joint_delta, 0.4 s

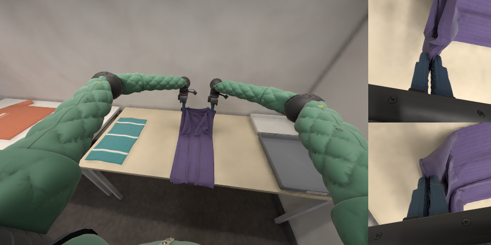R joints 85 20 -97 61 -88 83 -50, 983 -104 244, -8 0 -100, -100 -1 8, 5. L joints 91 21 -109 62 102 -77 -51, 980 124 246, -9 0 -100, -100 1 9, 6. Torso joints 856. Base. Camera 156 11 822, 74 10 -66, 13 -99 0

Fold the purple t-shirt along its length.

R514565497651479486588499 L530559490645472526585501 B500500500
